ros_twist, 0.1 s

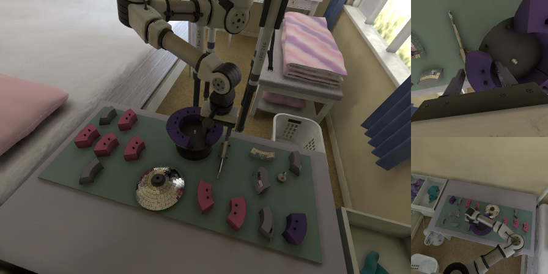R 629 53 103, -1 0 -100, 1 -100 0, 68. Base. Camera 1069 97 604, -64 -12 -76, -26 96 7

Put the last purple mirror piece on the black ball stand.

twist: {linear: {x: -0.001, y: 0.001, z: 0.025}, angular: {x: 0.00, y: 0.00, z: 0.00}}
gripper: {position: 0.068}
cmd_vel: {linear: {x: 0.000, y: 0.000}, angular: {z: 0.00}}
